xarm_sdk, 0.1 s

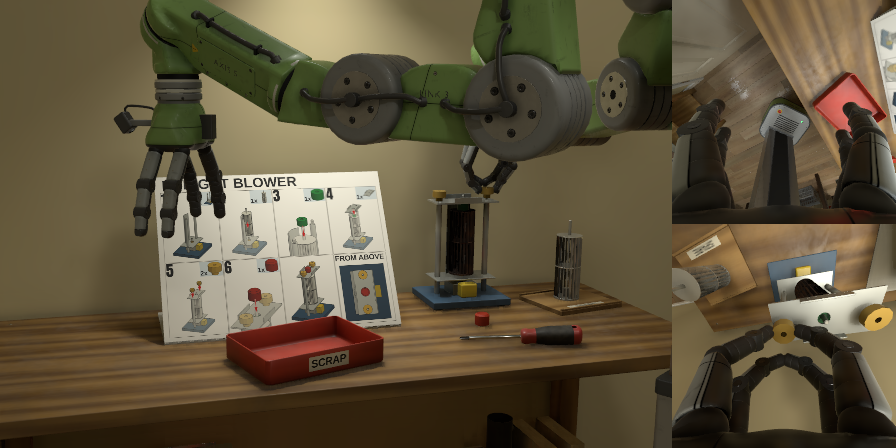R 552 -479 1083, 12 -10 -99, 64 77 0, 19, tips 18 -17 146, 18 18 146, -18 5 142, -18 -5 142. L 516 279 1113, 0 0 -100, 45 -89 0, 126, tips 18 74 147, 18 -74 147, -18 -74 147, -18 74 147. Base. Camera -372 916 1298, 68 -71 -18, -72 -69 0
right.set_servo_cartesian([551.5, -479.2, 1083.1, -179.8, 8.8, 140.0])
right.set_gripper_position(130)
right.move_thumb(18.0, -17.4, 146.2)
right.move_index(18.4, 18.0, 146.3)
right.move_middle(-18.4, 4.6, 142.4)
right.move_ring(-18.4, -5.2, 142.2)
left.set_servo_cartesian([515.8, 279.0, 1113.4, 179.9, 0.1, 26.5])
left.set_gripper_position(850)
left.move_thumb(18.4, 74.0, 146.6)
left.move_index(18.4, -74.1, 146.5)
left.move_middle(-18.4, -74.1, 146.5)
left.move_ring(-18.4, 74.1, 146.5)
base.move(0.0, 0.0, 0.0)

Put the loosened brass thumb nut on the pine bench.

right.set_servo_cartesian([555.4, -471.0, 1084.0, -179.9, 8.8, 167.5])
right.set_gripper_position(31)
right.move_thumb(17.9, 9.9, 132.2)
right.move_index(18.4, -20.1, 123.8)
right.move_middle(-18.4, -21.0, 125.7)
right.move_ring(-18.4, 19.7, 126.5)
left.set_servo_cartesian([516.2, 279.4, 1113.1, 179.9, 0.1, 26.5])
base.move(0.1, 0.0, 0.0)
